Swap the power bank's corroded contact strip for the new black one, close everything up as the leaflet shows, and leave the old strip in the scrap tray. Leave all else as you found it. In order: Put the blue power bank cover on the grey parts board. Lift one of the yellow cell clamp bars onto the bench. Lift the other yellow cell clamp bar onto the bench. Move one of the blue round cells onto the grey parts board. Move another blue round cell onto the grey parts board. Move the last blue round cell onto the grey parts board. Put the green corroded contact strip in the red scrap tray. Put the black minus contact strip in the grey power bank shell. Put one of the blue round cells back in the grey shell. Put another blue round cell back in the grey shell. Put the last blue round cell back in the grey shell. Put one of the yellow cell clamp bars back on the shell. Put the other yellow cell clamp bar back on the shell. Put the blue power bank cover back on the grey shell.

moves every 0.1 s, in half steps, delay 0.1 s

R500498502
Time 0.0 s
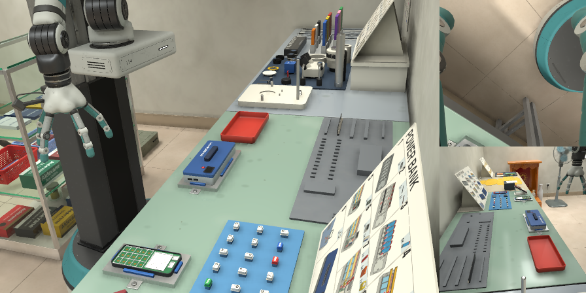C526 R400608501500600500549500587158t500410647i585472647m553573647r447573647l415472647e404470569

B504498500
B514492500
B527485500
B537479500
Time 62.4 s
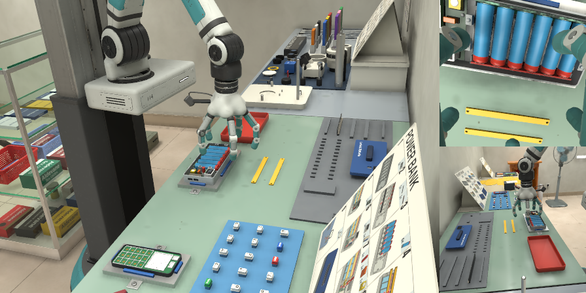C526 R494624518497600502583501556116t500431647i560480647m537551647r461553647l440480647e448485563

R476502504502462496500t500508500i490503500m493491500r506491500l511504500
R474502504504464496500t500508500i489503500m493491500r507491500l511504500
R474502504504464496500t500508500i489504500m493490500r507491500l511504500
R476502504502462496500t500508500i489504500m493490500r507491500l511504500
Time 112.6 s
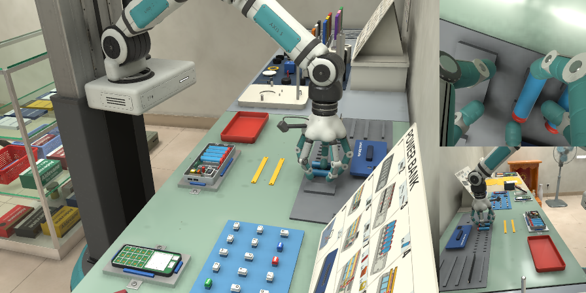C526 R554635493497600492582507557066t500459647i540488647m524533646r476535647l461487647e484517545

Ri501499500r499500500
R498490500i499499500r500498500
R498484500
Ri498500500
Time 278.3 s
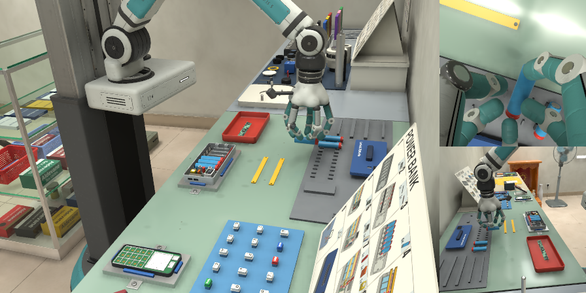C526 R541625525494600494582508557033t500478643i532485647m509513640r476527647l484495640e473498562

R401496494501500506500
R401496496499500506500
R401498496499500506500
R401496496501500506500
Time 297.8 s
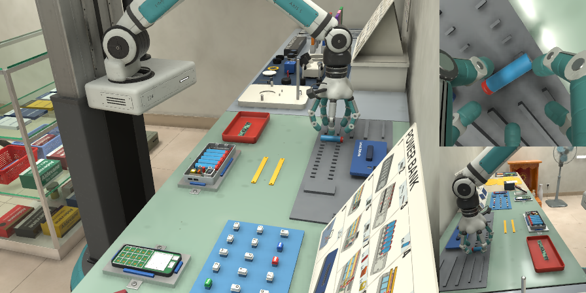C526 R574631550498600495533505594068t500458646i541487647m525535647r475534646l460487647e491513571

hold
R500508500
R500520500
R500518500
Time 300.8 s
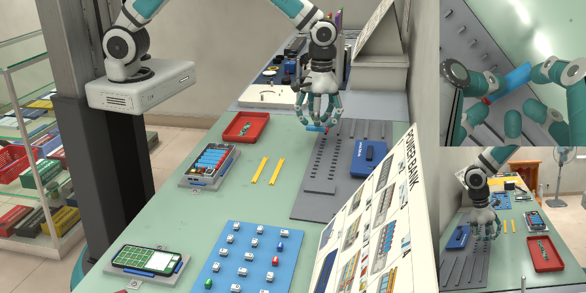C526 R557625548495600495533506594025t500476643i535492647m511515641r489516641l465493647e479500571

R400498486499500506500
R401500488499500506500
R397498489501500506500
R393494487501500506500
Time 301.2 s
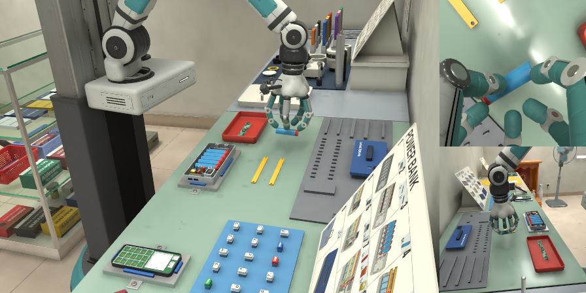C526 R532625544491599495532508594025t500476643i535492647m511515641r489516641l465493647e467492571

R393496487501500506500
R397498489501500506500
R400500486501500506500
R406500486499498506500
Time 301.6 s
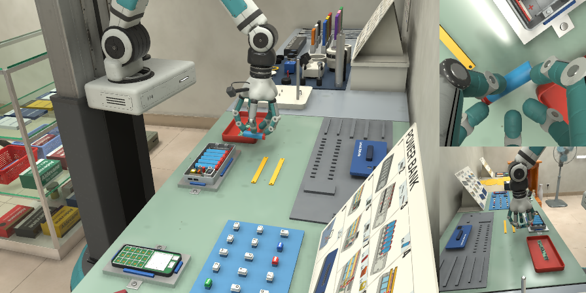C526 R511625542488599495532508594025t500476643i535492647m511515641r489516641l465493647e455486571

R419502487
R431502492500500504500
R445506495500500504500
R460510497500500504500
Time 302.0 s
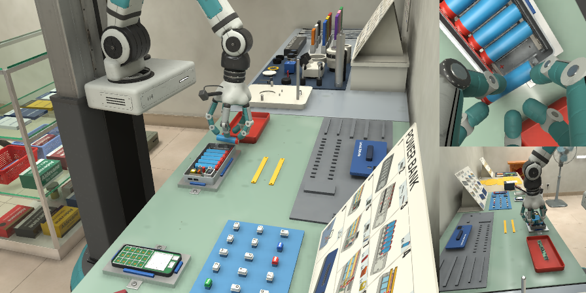C526 R493626539485599495531510595025t500476643i535492647m511515641r489516641l465493647e448484572

R478506498
hold
hold
hold
hold
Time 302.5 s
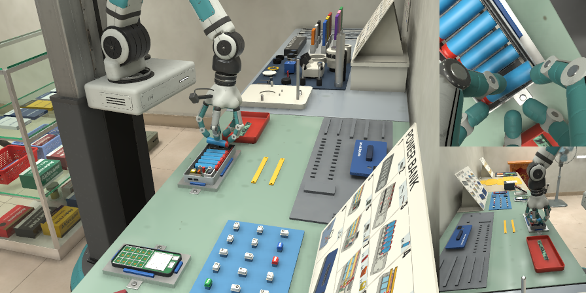C526 R491627539484599495531510595025t500476643i535492647m511515641r489516641l465493647e448484572

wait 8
R500506500
R500514502
R504512500
R506506498498500498500
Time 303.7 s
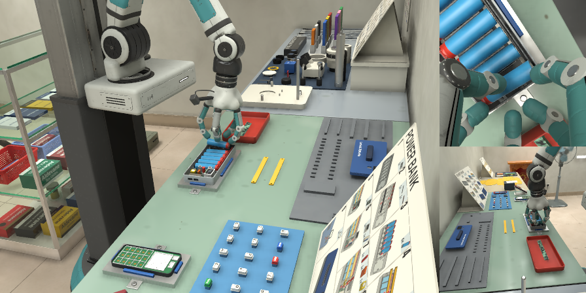C526 R491629539483599495531510595025t500476643i535492647m511515641r489516641l465493647e450484571

R502506498495500492500
R494508501495500486500
R492510501494500482500
R494510501495500484500
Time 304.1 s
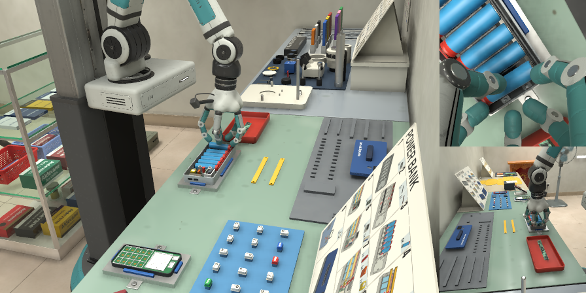C526 R491632539492599492532510594025t500476643i535493647m511515641r489516641l466493647e448484571

R496508500497500490500i481502493
R496512500
R496514500
R496512500
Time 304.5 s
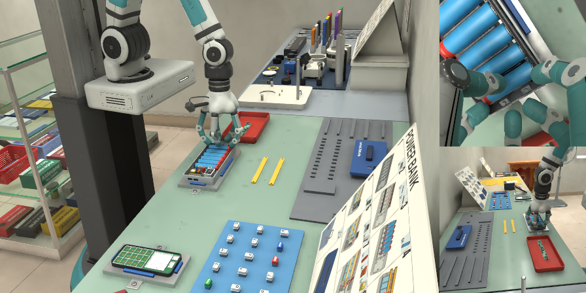C526 R491633539497599490532511594025t500476643i535493647m511515641r489516641l466493647e448483572

hold
R498512500
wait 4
R498508500t500503498i477503491m498497498r502497498l522503491
R498504502t500506497i473505488m495493495r505493495l527505488
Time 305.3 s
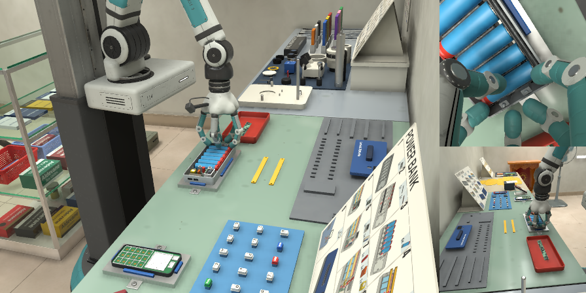C526 R491633539496599490532511594022t500478642i535493647m510513640r490515641l466493646e448484572

Rt500501499i479503492m499499499r501499499l520503492
Rt500488504i493499498m509512506r492511505l506498498
Rt500480506i503496500m516522509r485521508l496495500
Rt500482505i504495500m515520507r486519507l495495500
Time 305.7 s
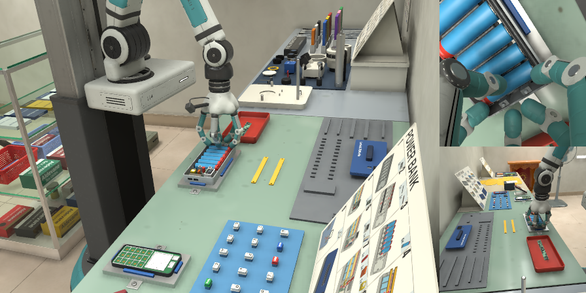C526 R491633540496599490532511594047t500466646i535491646m518525645r482525645l466491646e448484572

Ri505494500r491512503l494494500
Rl493494501
Ri506495501
Ri506495502l492496502
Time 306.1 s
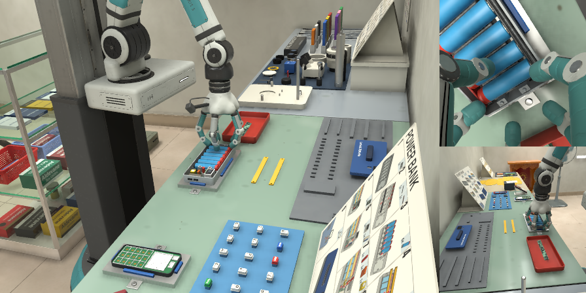C526 R491633540497599490532510594065t500459647i536488645m524533647r476533647l465487645e448484572

Ri506496502
Ri507497502l491497502
hold
Ri508498502l490497503
hold
R496496498i509498503l489498503
R496490498t500502500i504500502m499499500r501499500l494500502
R498480498t500506500i497503501m497496500r503496500l503502501
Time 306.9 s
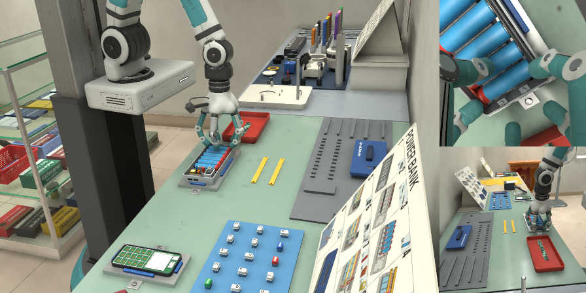C526 R491632540497599490532510594065t500459647i541485648m524533647r476533647l458486648e447483572

R497474492502500500500t500509500i490504499m495493500r505493500l511504499
R489486467512500495500t500511500i487505499m493491500r506491500l514504499
R481504445519500492500t500511500i487504499m493490500r507490500l513504499
R486508459514500495500t500506500i489504500m495494500r506491500l511504500
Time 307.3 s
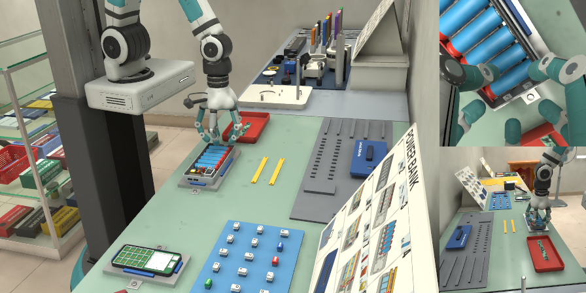C526 R490629535499600496533504594047t500469647i531490647m519526647r481526647l469489647e444483570

R495506486t500505500i495502500m497496500r503496500l505502500
R498506500t500502499i499501499m499499499l501501499
R498508502t500506498i494502497m495493497r504495497l506502497
Rt500501500i498500500m499498500r501499500l502501500
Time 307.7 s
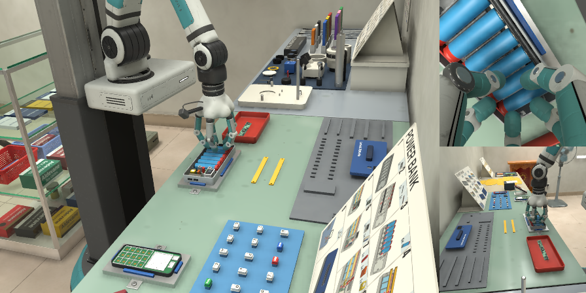C526 R489631532500600500532500595033t500476646i524493646m515520646r485520646l476492646e445484567

Rt500502499i496501499m498497499r502497498l504501499
Rt500506497i492503496m495494496r505493496l508503496
Rt500499501i501500501m500501501r499501501l499500501
hold
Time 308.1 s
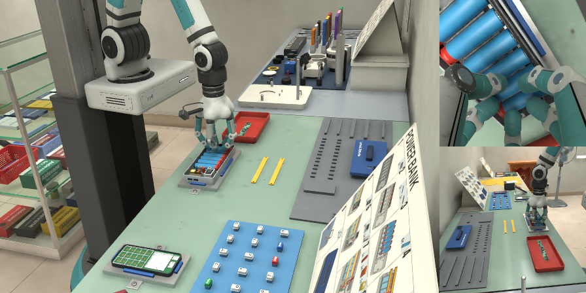C526 R489631532500600500532500595022t500481644i518494644m511515644r489515644l482494644e445484567

R498504500i505498503m503504503r497504503
R498510500l498499501
R500514500
R500516500
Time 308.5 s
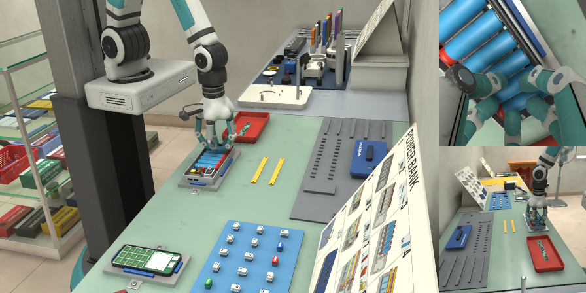C526 R489632532500600500532500595029t500477647i522493646m513518646r487518646l478493646e446484567

R500518500t500499500m501502501r499502501
R500514500
R498504500t500498501l499499501
R496492494m501503501
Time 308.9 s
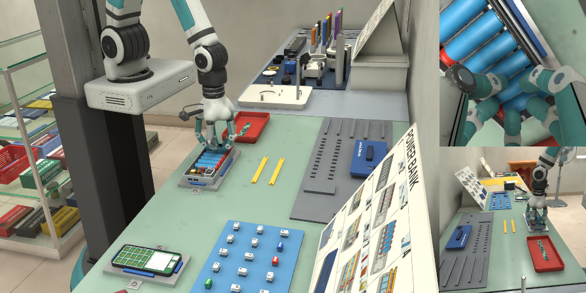C526 R489632532500600500532500595028t500478646i522493646m513518646r487518646l478494646e446484567

R488488473t500498501r499502501l499498501
R480488450m500501500l500499500
R475494440t500500499m500499500r500499500
R477500442t500501500l500501500
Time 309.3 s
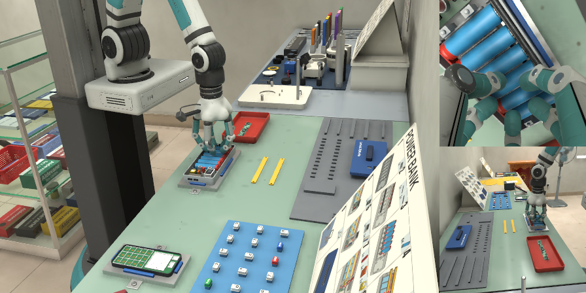C526 R486630522501600500533500595032t500476647i523493647m514520647r486520647l478492647e444484564

R485508463
R493512483
R496512494
R498510500r500501500
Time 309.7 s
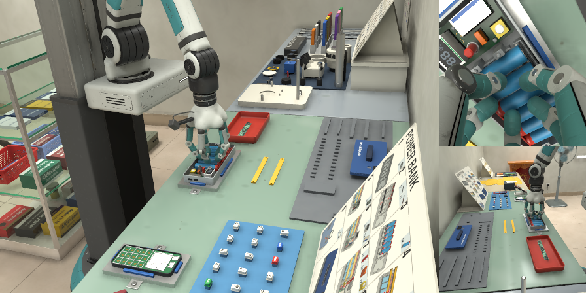C526 R484632517500600500532500595030t500477647i522493647m514519647r486518647l478493647e445486560

R500514500t500499500l500499500
R500516500t500498500
hold
Rm499501501
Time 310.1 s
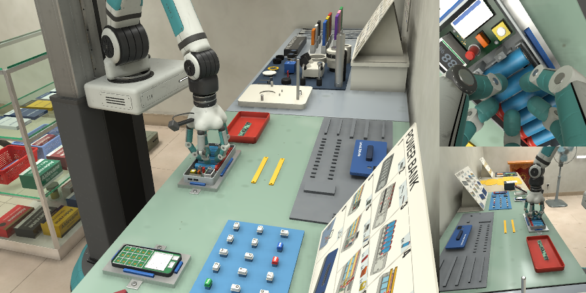C526 R484632517500600500532500595029t500478646i523493646m514518646r486518646l478494646e446486560

Rt500497501r500502501l500498501
Ri500498501m499502501r500503501
hold
Ri499498501
R500514500
R500502500t500496502m499503501l499497501
R500490500r500503502
R500474498r500501501
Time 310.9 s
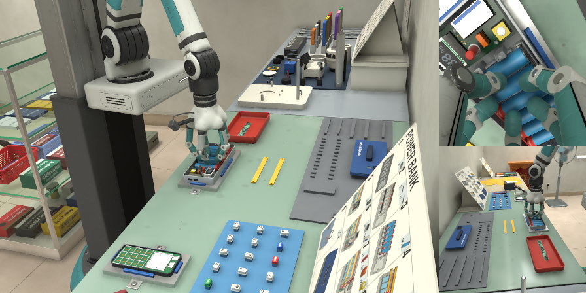C526 R484631517500600500532500595034t500474648i522492647m513520647r486521647l477491647e445486561

R502462498500502500500t500501500i500501500m501499500r500499500l500501500
R514468499500508500500t500502499
R526476498500516500500
R530482495500524500500
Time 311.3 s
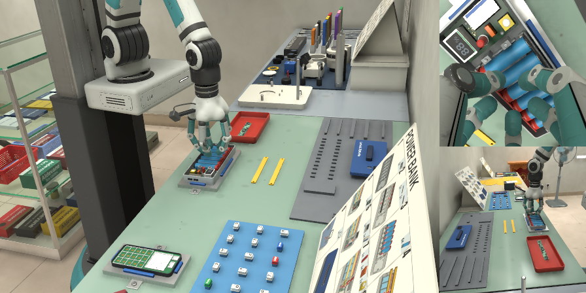C526 R488624516500600500541500591032t500476647i522493647m514519647r486520647l477492647e443484564

R528486494500528500500t500501500
R524486496500528500500
R522486498500526500500
R514492499500516500500
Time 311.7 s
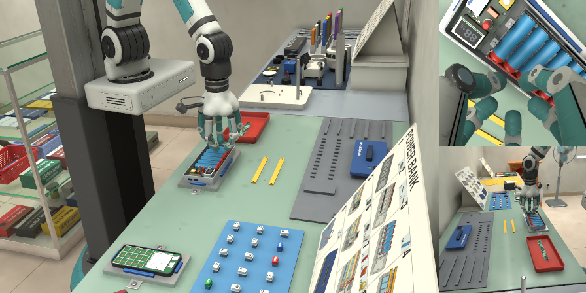C526 R494622515500600500558501581031t500477647i522493647m514519647r486520647l477492647e445484564

hold
hold
hold
Rt500497501i505499501m502502501r498502501l496499502
Rt500481505i525492506m511515505r489515505l474492506
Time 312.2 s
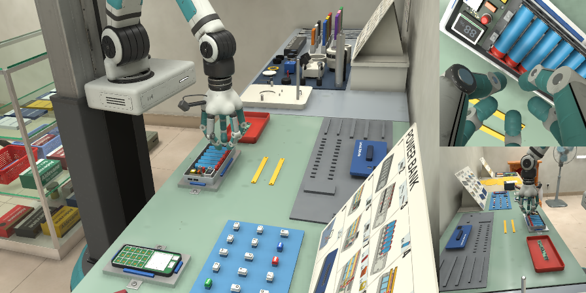C526 R494622515500600500559500581034t500475647i524492648m515520647r485520648l476492648e445484564

Rt500458505i561480500m525534505r475534505l439481500
Rt500444501i578474486m532545501r467545501l422475485
Rt500453495i561480483m529541495r470540495l440481483
Rt500471494
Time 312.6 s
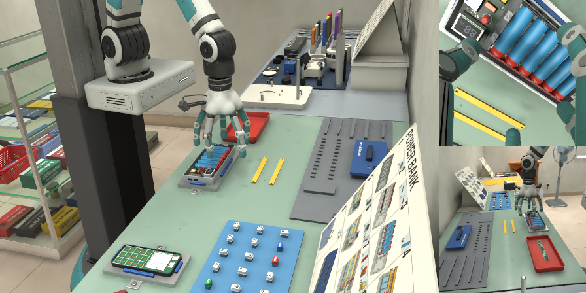C526 R494622515500600500559500581147t500417649i600467640m547565650r452565650l400468640e445484564

Ri513496491m509512495l487496491
Ri508498493r497505498l492497493
Ri507498494r499502499l493497494
Ri506498494l494498494
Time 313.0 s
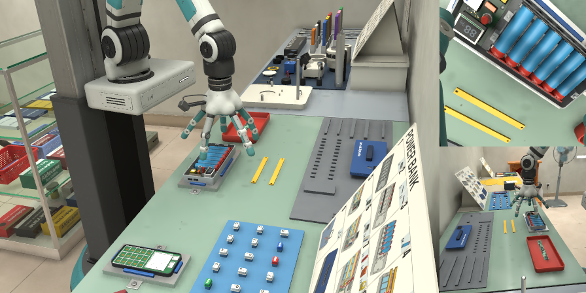C526 R494622515500600500559500581158t500410647i609465633m553573647r447573647l391465632e445484564

R506500499500508500500t500505500m498497500r502497500
R524504500500518500500t500508500m496494500r504495500
R534508497500526500500t500511500m494492500r506492500
R534510495500534500500t500510500m494492500r506492500
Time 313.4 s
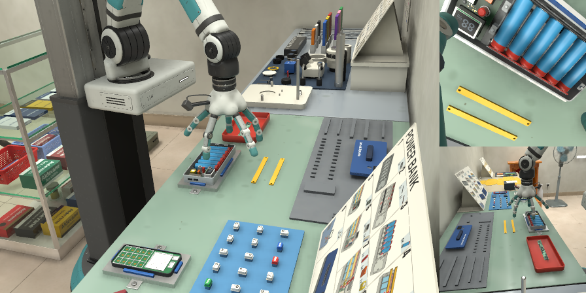C526 R498623515499600500568501573149t500418647i612463629m549567647r451567647l388464629e448486562

R532508495500538500500t500508500m494491500r506492500
R530506495500538500500t500506500m494491500r506492500
R528504496500536500500t500505500m493491500r506492500
R528504496500536500500t500505500m493491500r506492500
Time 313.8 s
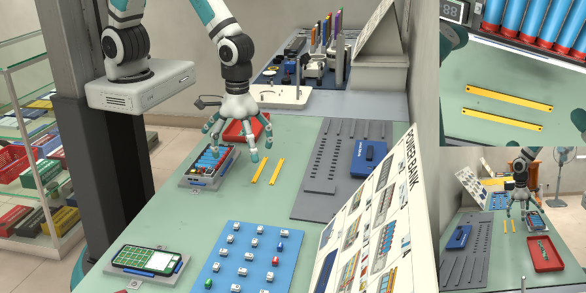C526 R505625514498600500586501550126t500427647i612463629m541556647r458557647l388464629e453488560

R528504494500538500500t500506500m493491500r506492500
R528508496500538500500t500507500m493491500r506491500
R530510495498536500500t500508500m493490500r506491500
R526516496498536500500t500508500m493490500r506491500
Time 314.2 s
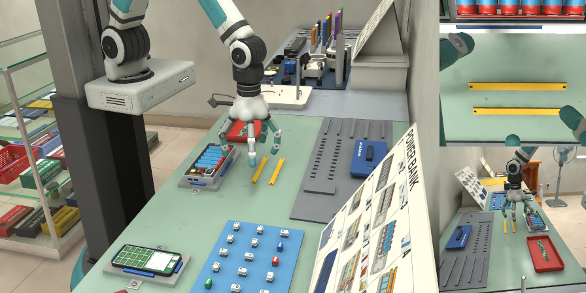C526 R512627513498600500597502523104t500435647i612463629m533546647r465548647l388464629e458491557

R522520496500536500500t500508500m493490500r507491500
R518524498500538500500t500508500m493490497r507491500
R510526503500538500500t500508499m493490492r507490495
R506526501500536498500t500509499m493491489r507490491
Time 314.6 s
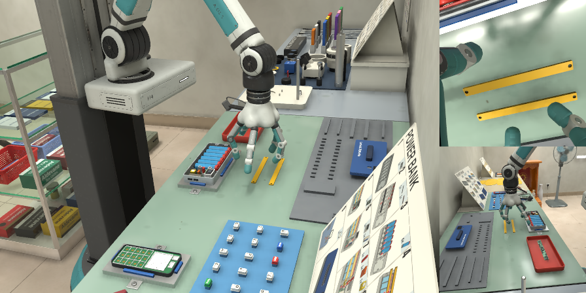C526 R517632512497600501600503494079t500445647i612463629m525534644r473537646l388464629e463495555

R502526500500536500500t500510500m494491489r507491489
R500528500500536500500t500511498m494492493r506492490
R500524502498528500500t500511493m494492496r506492493
Rt500511489m494492498r506491496
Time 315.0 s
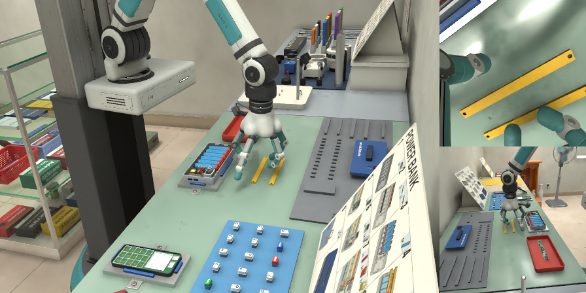C526 R517639513497600501595503467049t500460642i612463629m516522633r482525633l388464629e467498552

Rt500511488m496495499r506492498
Rt500511492m497496500r504494500
Rt500510496m497496500r503496500
Rt500508499r503496500
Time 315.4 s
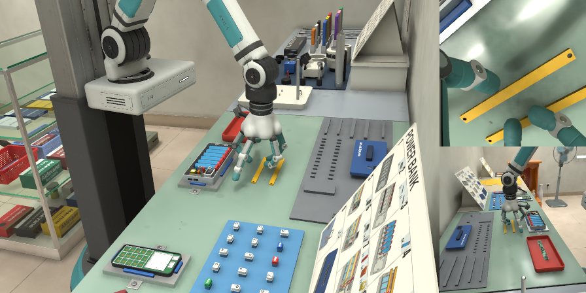C526 R517638513497600500595503468030t500473633i612463629m512517633r487518633l388464629e467498552

Rt500506500
Rt500505500
Rt500505500
Rt500502499i500500501m498498499r501498499
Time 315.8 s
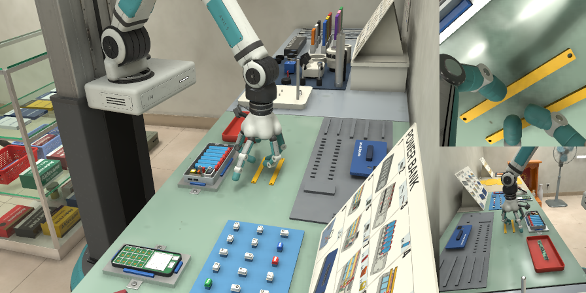C526 R517638513497600500595503468023t500479633i612463629m511515632r489515632l388464629e467498552

Rt500501500m500499500r501500500
Rt500501500
Rt500504498i497501503m499498498r502498498l501500501
Rt500502500i500501500m500501500r499500500l499500500
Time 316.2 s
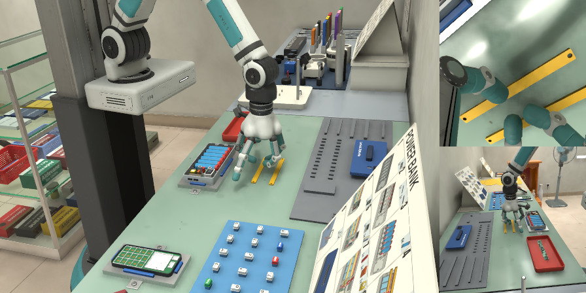C526 R517638513497600500595503468019t500482632i612464630m510514631r490514632l388464629e467498552

R498504500i500500499l500500501
R498514500l499500500
R498522500i503499497
R498520500
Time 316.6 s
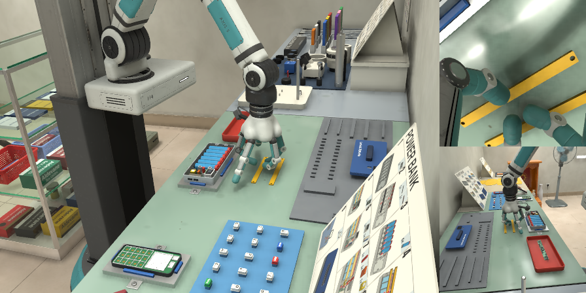C526 R517641513497600501595503468020t500482632i609465633m510515632r489514632l387464629e468499551

R498514500i504499496
R498508500i504499496
R498504500
R498502500
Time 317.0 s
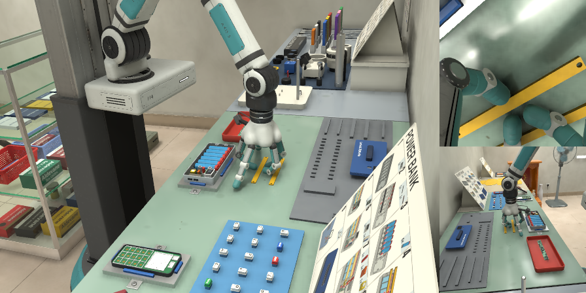C526 R517644513497600500595503468020t500482632i611464631m511515632r489514632l388464630e469501550

Rm500500501r500501501
Rm501500501
hold
Rt500502500i502499498m499499501r501499501
Rt500505500m498497501r503497501
R496500500
R496496500t500505500m497497500r503497500
R496492500t500504500m497496500r503496500
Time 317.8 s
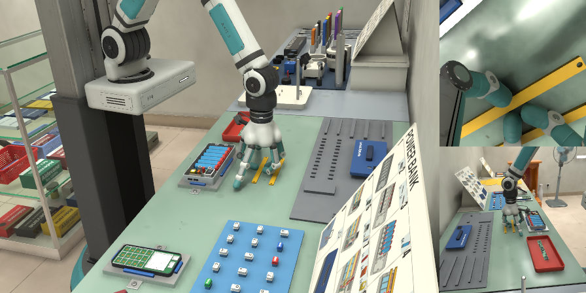C526 R517644513497600500595503468013t500486632i611464631m509512632r491512632l388464630e469500550

R496482500t500501499m499499499r501499499l500499500
R496480500t500501498i499500501r501498498l502500502
R496488500i497501502m500499498l504501503
Rt500504498i497501503m499498499r501497499l504502504
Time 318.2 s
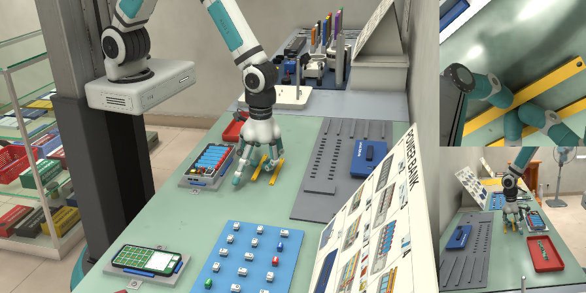C526 R517641513497600500595503468011t500487632i610464632m508511632r492511632l390464631e468499552

Ri497501503l503501503
Ri495502504
R498488500i498501502r501497498
R498460498
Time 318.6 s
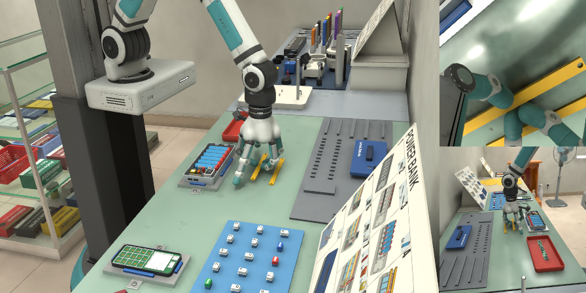C526 R517641513497600500595503468010t500487633i605466636m508511633r492511633l393465634e467498552

R488440501
R463440511
R440452523
R418472531
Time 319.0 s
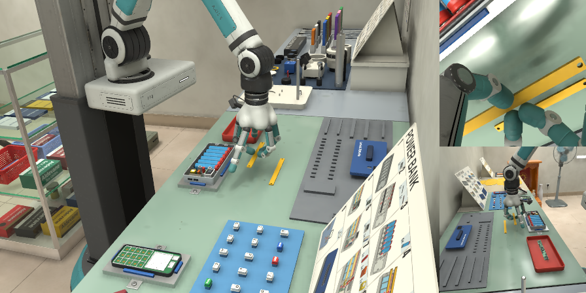C526 R509628515498600500595502468010t500487633i606466635m508511633r492511633l393465634e457490558

R408490532m500497499l501500501
R408498530498502502500
R418504529
R436514525
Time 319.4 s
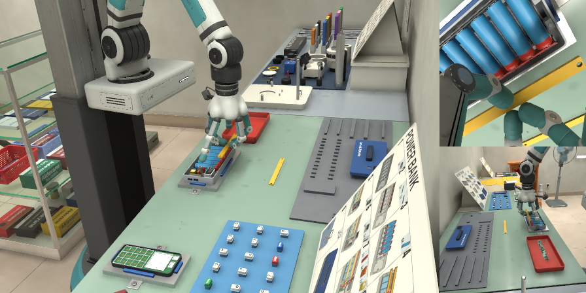C526 R492627521497600499594502467010t500487633i607466635m508511633r492511633l393465635e446484565

R453522518
R471526512
R486522505
R496512500
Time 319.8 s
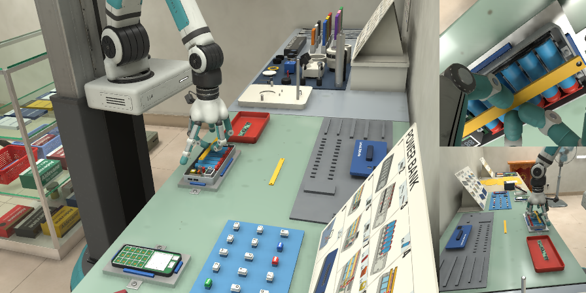C526 R483632525497600499594503467010t500487633i607466635m508511633r492511633l394465635e445485564

R498502500
hold
hold
R496502498502498498500
R496504496504498498500
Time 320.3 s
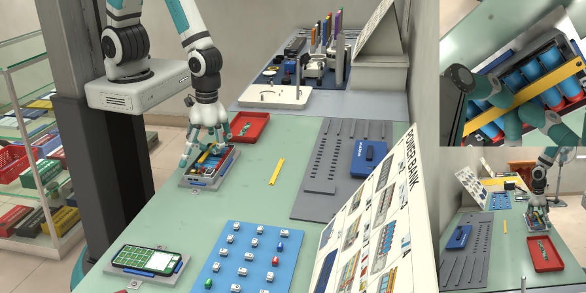C526 R483633525497600500594503467010t500487633i607466635m508511633r492511633l394465635e446485563

R496504498
hold
hold
hold
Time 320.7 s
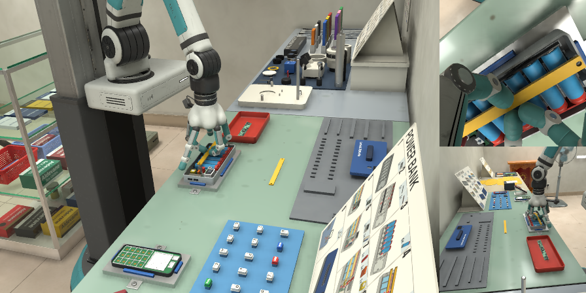C526 R483634524498600501595503468010t500487633i607466635m508511633r492511633l394465635e446485562

R498502500
R500502498
R500502498502500500500
R500502498m501497499r500497499
hold
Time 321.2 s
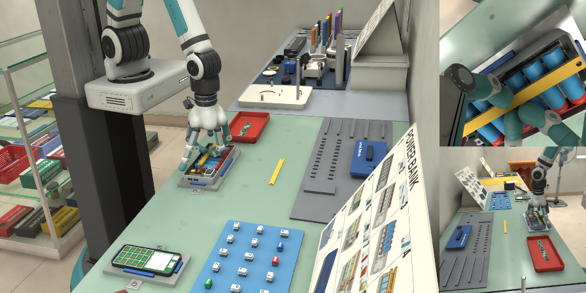C526 R483635524497600502595503468010t500487633i607466635m508511633r493511633l394465635e447486561

R500500500
R498500500
hold
R498502500
